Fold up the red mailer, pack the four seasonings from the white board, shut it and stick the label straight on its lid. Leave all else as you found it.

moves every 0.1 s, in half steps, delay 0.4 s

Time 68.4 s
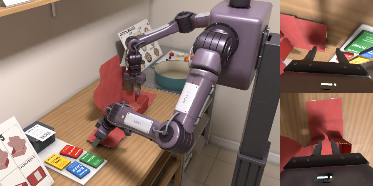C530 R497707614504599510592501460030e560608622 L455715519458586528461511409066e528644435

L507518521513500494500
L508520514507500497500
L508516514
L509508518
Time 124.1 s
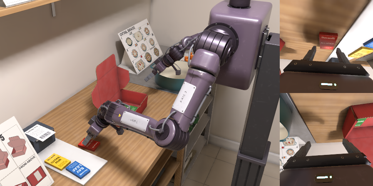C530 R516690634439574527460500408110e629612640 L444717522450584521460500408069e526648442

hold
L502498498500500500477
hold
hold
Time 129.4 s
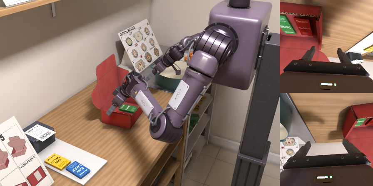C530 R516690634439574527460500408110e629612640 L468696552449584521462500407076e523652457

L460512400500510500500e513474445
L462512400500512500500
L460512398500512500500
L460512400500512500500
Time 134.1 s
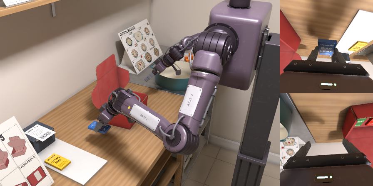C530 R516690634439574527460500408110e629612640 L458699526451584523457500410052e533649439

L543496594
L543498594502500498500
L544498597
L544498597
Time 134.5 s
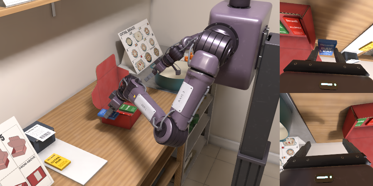C530 R516690635439574527460500408110e629612640 L466696549449584520463500407052e526652453

L543498594
L541500592
L538512586
L534524573
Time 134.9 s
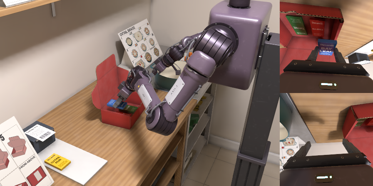C530 R516690635439574527460500408110e629612640 L476696574450584520463500407052e519651475

L520516540
L507504509
hold
hold
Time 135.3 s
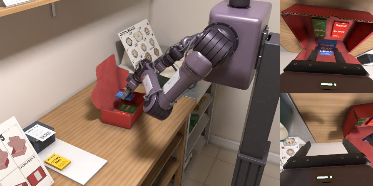C530 R516690635439574527460500408110e629612640 L485698594450584520463500407052e520648494

hold
hold
L502540498e498494512
L501580496
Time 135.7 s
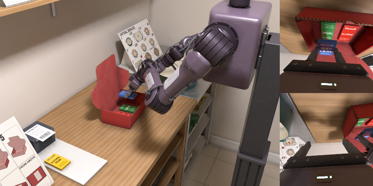C530 R516690635439574527460500408110e629612640 L486700598450584521463500407052e520648496

L499582496
L499564496500500500514
L501534496500500500513
L503508496
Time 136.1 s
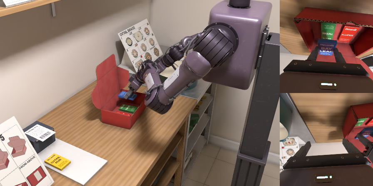C530 R516690635439574527460500408110e629612640 L486704598450584521463500407052e520647496

hold
hold
hold
L499492496
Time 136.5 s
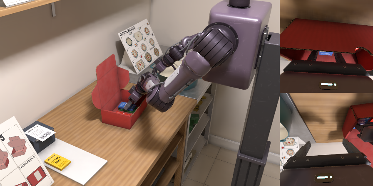C530 R516690635439574527460500408110e629612640 L486718598449584520463500407052e522647499

L501454496
L499414496500500500511
L493402483
L484412461
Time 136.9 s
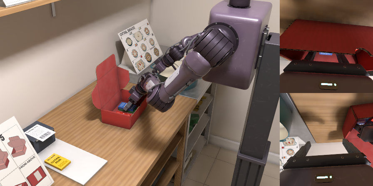C530 R516690635439574527460500408110e629612640 L486718598450584520463500407065e522647499

L473446433
L465480409
L460498398
L459498398
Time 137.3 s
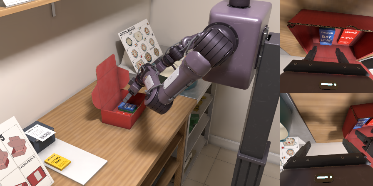C530 R516690635439574527460500408110e629612640 L485703596450584521463500407065e519648495

L456500399
L458502400e513502421
L458502400
L456502401
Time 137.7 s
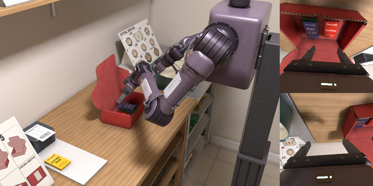C530 R516690634439574527460500408110e629612640 L477696576450584521463500407076e520652472

L451504406500502500500
L446504412
L437508414500504500500
L432512420500506500500e503492472
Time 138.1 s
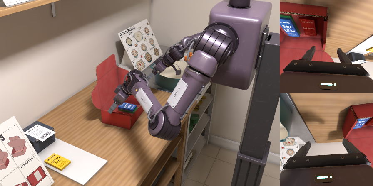C530 R516690635439574527460500408110e630612640 L469696556450584521463500407076e523652458

L428512421500506502500
L428512421500506502500
L430512423500506500500
L430510423500506500500
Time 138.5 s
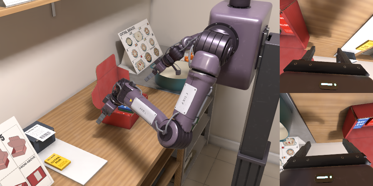C530 R516690634439574527460500408110e629612640 L457698536450584522460501408076e530652448

L428508423500506500500
L428510423500506500500
L430510423500506500500
L431516426500506500500
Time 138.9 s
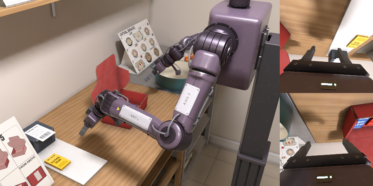C530 R516690634439574527460500408110e630612640 L439701517451584525455500411076e527648441

L440534435500506500500
L454548448
L476532472
L495508493
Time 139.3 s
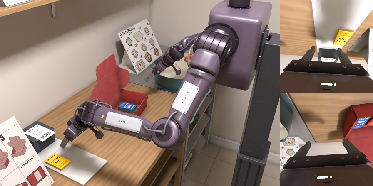C530 R516690634439574527460500408110e630612640 L425703501453584527451500413076e523644439

L504498501498500502500
hold
L502500498500500500503
L504514499
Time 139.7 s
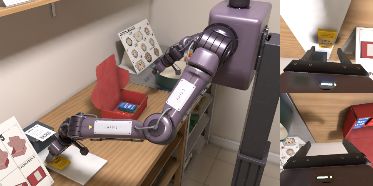C530 R516690634439574527460500408110e630612640 L414712490454584528449501414076e517642441

L508528501
L508536501
L504532499
L502518498
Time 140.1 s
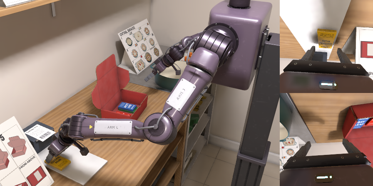C530 R516690634439574527460500408110e630612640 L415712490453584528449500414076e517642441

hold
hold
L502498498500500500469
L502498498
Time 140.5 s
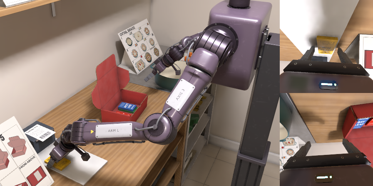C530 R516690634439574527460500408110e630612640 L415720490454584528449500414079e517643443

hold
hold
hold
hold
L504492501
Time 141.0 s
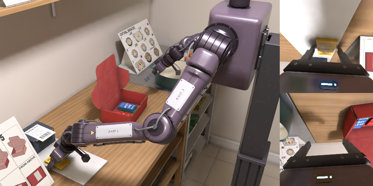C530 R516690634439574527460500408110e630612640 L415720490453584528449500414077e517643443

L506462503
L512430510
L535434530500498500500
L556454552500494500500
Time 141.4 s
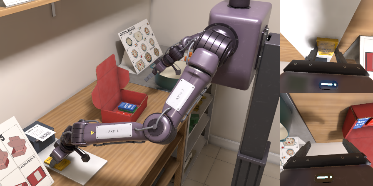C530 R516690634439574527460500408110e630612640 L416720490454584528449500414057e517643443

L566470568500494500500
L569478573500494500500
L571482571500494500500
L570480569500494500500
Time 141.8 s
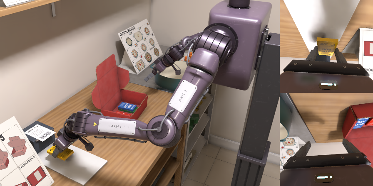C530 R516690634439574527460500408110e630612640 L421708495453584527450500413057e520643439

L570482569500494500500
L570484569500494500500e511514516
L569484571502494500500
L567484570502494500500
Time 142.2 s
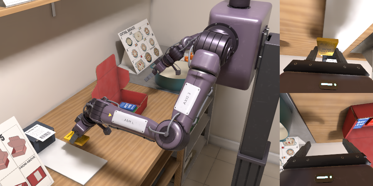C530 R516690635439574527460500408110e630612640 L435703511452584524454500411057e527647440

L569484571500494500500
L567484572500496500500
L560486577500496500500
L555490580
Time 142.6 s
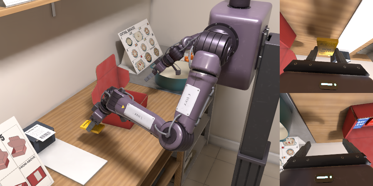C530 R516690634439574527460500408110e629612640 L452699530450584522460500409057e531651445

L548494585
L544498589
L542498590
L540500588
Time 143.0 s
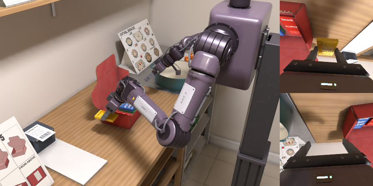C530 R516690635439574527460500408110e629612640 L466696547450584520463500407057e527653453

L537512581
L531524568
L518518538
hold
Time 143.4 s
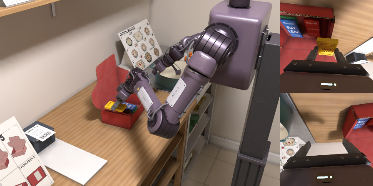C530 R516690635439574527460500408110e629612640 L474697568450584520463499407057e520652468

hold
hold
hold
hold
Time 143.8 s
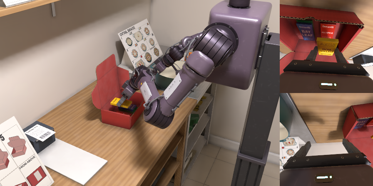C530 R516690635439574527460500408110e630612640 L478700578450584520462500407057e519651477

R500498500500500500460 L502540500
R500498498500500500460 L500580498e492492511
R501498496500500500460 L501580496
L499560496502500500514
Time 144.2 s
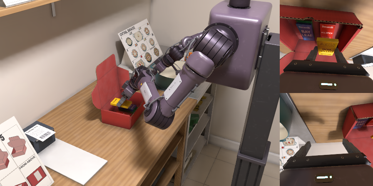C530 R516690634439574527460500408110e629612640 L478700578450584520462500407057e519651477

L503534496502500500513
R503498496500500500460 L503510496500500500500
R502498498500500500460
R500498498500500500460
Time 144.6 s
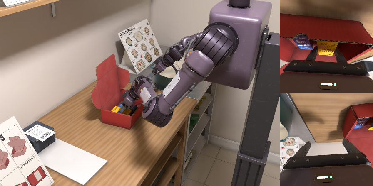C530 R516690635439574527460500408102e629612640 L478717578449584520463500407057e518650479

R500498498500500500471
L501492496
L507456495501500504500
R498498489 L515416492505500509500
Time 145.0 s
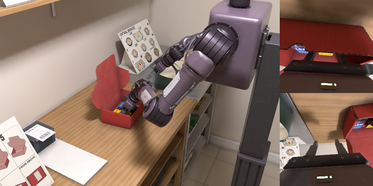C530 R516690635439574527460500408045e629612640 L478718578449584520463500407070e518650479

R479500458497498491500 L516400487504500511500
R458504424493498483500 L510406475504500511460
R446506410491498480500e403566484 L488430451506500511460
R446512412491496480500e395560476 L466458425506500513460
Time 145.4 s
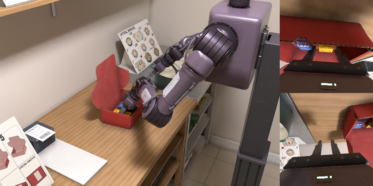C530 R516690635439575527460500408030e629612640 L479711578448583521463500407070e517650478

R452536435492498485500e414550471 L454474411504500513500
R464558461496500489500 L452480413506502513460
R483544481 L455484430508512514460e476446417
L456484448511522516463e478440423
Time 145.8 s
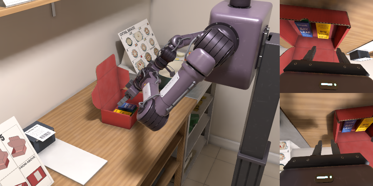C530 R507691619448583521462499408030e617622638 L479694570441577524462500407070e512647468

L457484464513532518500
L458484475513538518500
L457486479515540519500
L454486482515540519500
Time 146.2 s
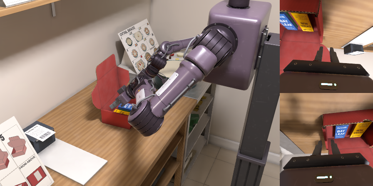C530 R500701611454587519462500408030e603631632 L468689552435569532456501410016e506636448

L447488491511534516500
L437492503508526512500
L425498524505514505500
L423502536e474512548
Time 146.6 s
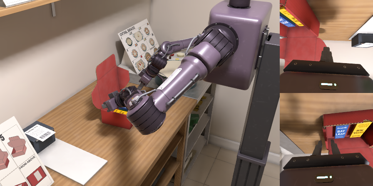C530 R500700611453586519462500408030e603631633 L459687547439555557432501426000e506624433

L451500526
L488498508500500500500
L505498497
hold
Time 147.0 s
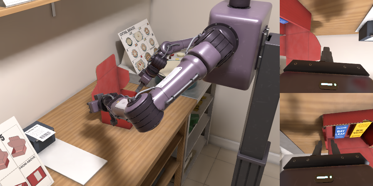C530 R500701611454586519462500408030e603631632 L441686550446547569421500438000e502621436

hold
hold
R488524508
R480546513
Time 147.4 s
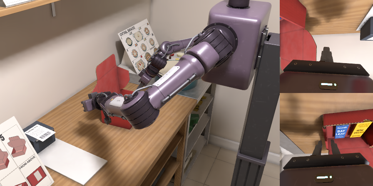C530 R500700611453586519462500408030e603631633 L439686551446547569421500438000e501622437

R478554512500498500500 L502498500
R478552512
R478552512500500500500
R480550509500500500477 L504498503
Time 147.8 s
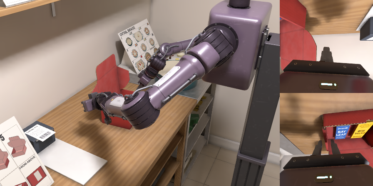C530 R498706613454587519462500408030e601632631 L439686551446547569421500438000e501622437

R489538504 L512498522
R498522502 L523498542
R504512503 L536496541
L544498528
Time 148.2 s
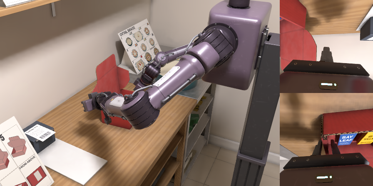C530 R493717615454587518463500407030e598635629 L439686551446547569421500438000e501622437

R502510498 L558500528500502500500
L569502536
R499510492500494502497 L576502545e500518522
R501510492498494502497e496496501 L573498549
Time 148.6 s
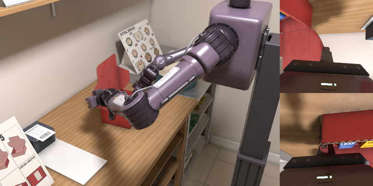C530 R492720616455587519461500408010e595636627 L445685558445547569422500437000e501625441

R501510492498496502497 L562496553
R501510492500496502497 L550500555
R503510494500496502497 L530498560
R503510494500496502497 L514498559
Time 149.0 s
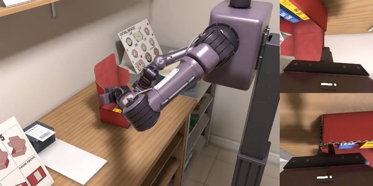C530 R492720616455587520461501408010e595636626 L457685565445547569421500438000e502627443

L493500552
L475502540
L467502527
L469502517e490494525
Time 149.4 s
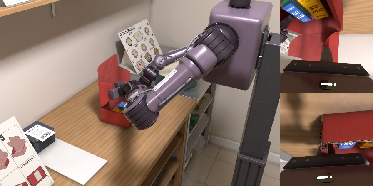C530 R492720616454587519461500408010e595635627 L466685577445547569421500438000e502633452

L474500512
L478500508
L487498504
R503510494502498502521 L501496496
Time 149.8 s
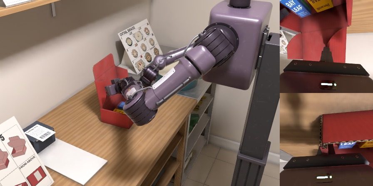C530 R492720616454587519462500408010e595635627 L459686586446547570421500438000e501634461

L530494479
L560494457
L561496437
L545496426e507484436
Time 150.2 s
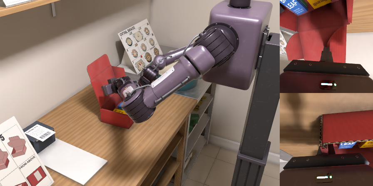C530 R492720616454587519461500408010e595636627 L457686587446547570421500439000e500634463

L524496419e503472432
R507504497 L513492425
R522470492 L510468479
R539430484 L509440540
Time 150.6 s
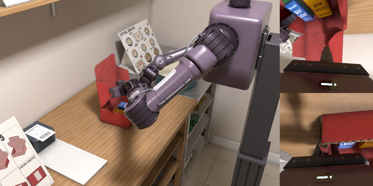C530 R491720615454587519462500408031e594636627 L469684575445547570421500438000e503633450

R545404487500500502500e540472529 L510424571
R545404496496500501530 L512424573
R539418523480498497500 L506424570496496497500
R533438544463494492540 L498426562493492495500
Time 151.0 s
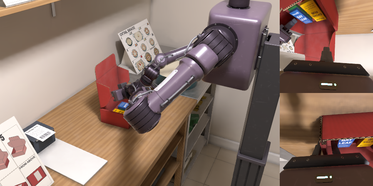C530 R495713613454587519462500407031e599634630 L470677570446547570421500438000e502629444

R518460538469478493540 L494424560493488493500
R501480520484460499540 L490426559491486492500
R493492505495448503540 L478432557491486492500e508516607
R493498495503442507540 L462442554493488493500e509502605
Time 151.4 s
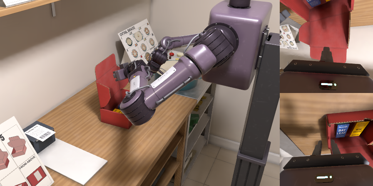C530 R503696616455589508464491407031e606629634 L471662584445549568423500437000e499631454

R490500490505440509533 L439466549
R488500488504440511500 L425490538498500500500
R486502485506438511500 L447498515
R486502487506438511500 L484498499
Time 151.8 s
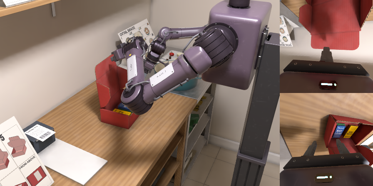C530 R503693620457589485495481402075e607624637 L466647598441556559429500429000e499634475

R488502486506438513500
R492502488506438513500
R493504491508436514500
R491510490508438514500 L500500498
